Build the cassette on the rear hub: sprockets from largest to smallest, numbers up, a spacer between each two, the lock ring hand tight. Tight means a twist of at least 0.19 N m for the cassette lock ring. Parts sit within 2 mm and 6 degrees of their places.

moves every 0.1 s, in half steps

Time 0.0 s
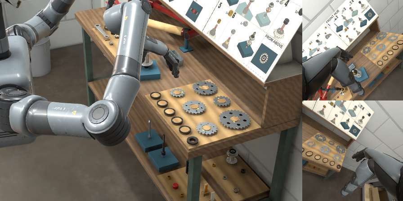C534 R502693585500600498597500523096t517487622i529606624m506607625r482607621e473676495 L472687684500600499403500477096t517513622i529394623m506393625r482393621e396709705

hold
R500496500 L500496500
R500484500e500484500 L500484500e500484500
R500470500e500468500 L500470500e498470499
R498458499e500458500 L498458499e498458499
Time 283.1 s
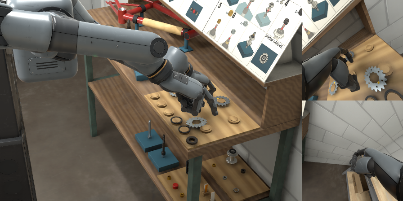C534 R523681510509600498599491489000t535577595i530610621m506540565r487538560e420603477 L542750632500600499417500444025t517482608i527424609m506456575r487460567e445704668

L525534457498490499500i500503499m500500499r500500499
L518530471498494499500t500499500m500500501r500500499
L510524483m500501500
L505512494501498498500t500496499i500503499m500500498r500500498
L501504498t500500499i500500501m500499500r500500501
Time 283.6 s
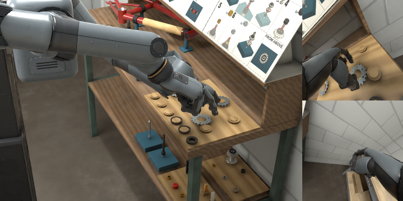C534 R523681510509600498599491489000t535577595i530610621m506540565r487538560e420603477 L546757624501600499421500439020t517479607i526428608m506456574r487460565e450704659

Lt500498499i500502500m500500499r500500499
Lt500501501i500500501m500500501r500500502
L499498502500502500500t500500501r500500501
L497500501500506500500i500499500m500500501
L495500502500512500500
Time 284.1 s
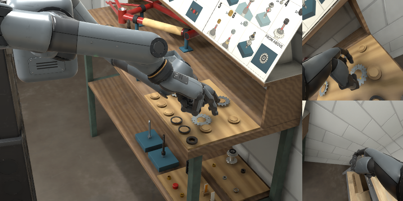C534 R523681510509600498599491489000t535577595i530610621m506540565r487538560e420603477 L546757625501600499419500442021t517479608i526428609m506456575r487460567e449704660

L494500504500518500500
L496500505500524500500
L493502506500530500500
L493504506500532500500e487490541
L490506506499532502500
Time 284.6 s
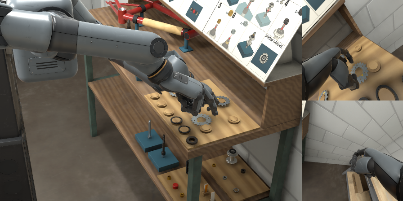C534 R523681510509600498599491489000t535577595i530610621m506540565r487538560e420603477 L544758626501600499407500464021t517479608i526428609m506456575r487460567e446703667

L492504507497534501500i500501500
L493506506498534499500
L493508506500532500500
L492510507500532500500
L492510507498534499500
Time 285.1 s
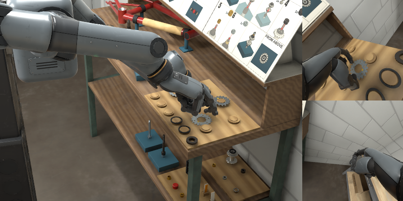C534 R523681510509600498599491489000t535577595i530610621m506540565r487538560e420603477 L542760628500600499400500495020t517479608i526429609m506456575r487460567e444700676

L493514506498534499500
L493516506500532500500
L495516506500528500500
L495518506500524500500
L496522505499518502500
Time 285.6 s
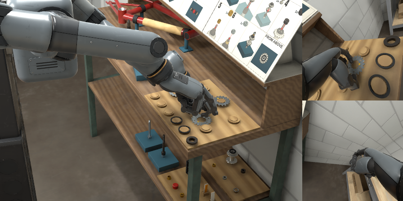C534 R523681510509600498599491489000t535577595i530610621m506540565r487538560e420603477 L540765629500600499403500522020t517479608i526429609m506456575r487460567e444696683

L496520503499514502500
L497512501
hold
hold
hold
L500502500
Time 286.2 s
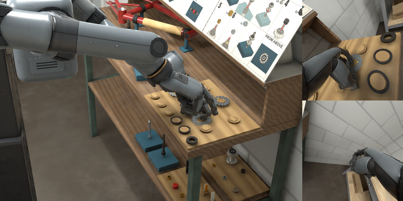C534 R523681510509600498599491489000t535577595i530610621m506540565r487538560e420603477 L540767630499600499404500527020t517479608i526429609m506456575r487460567e444695683

L500504500
L500506500
L498506499
hold
L500504500t500499500
hold
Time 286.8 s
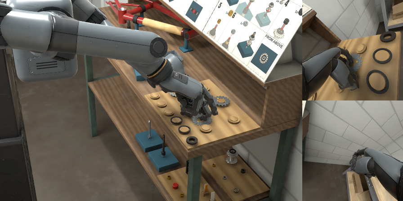C534 R523681510509600498599491489000t535577595i530610621m506540565r487538560e420603477 L540768629499600499404500527020t517479607i526429608m506456575r487460567e444695683

hold
Lt500497500i500502501
Lt500495500i500504500
Li500505500
Li500505500
Lt500498500i500504500
